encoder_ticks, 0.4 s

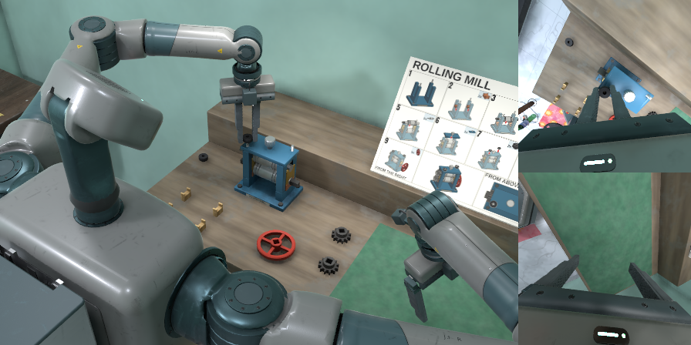R joints 88 74 -90 131 -112 92 -5, 505 -435 119, 25 -23 -94, 85 -42 33, 120. L joints 101 31 -98 90 -81 87 102, 665 159 177, 0 0 -100, 69 -72 0, 27. Torso joints 706. Base. Camera -285 -491 1008, 65 42 -64, 55 -84 1
3046,2887,1024,3540,774,3092,1988,120,3198,2396,930,3068,1126,3038,3210,27,706,0,0,2048

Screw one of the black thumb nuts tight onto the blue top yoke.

3046,2886,1024,3540,775,3092,1988,120,3189,2396,926,3071,1118,3031,3211,0,705,0,0,2048
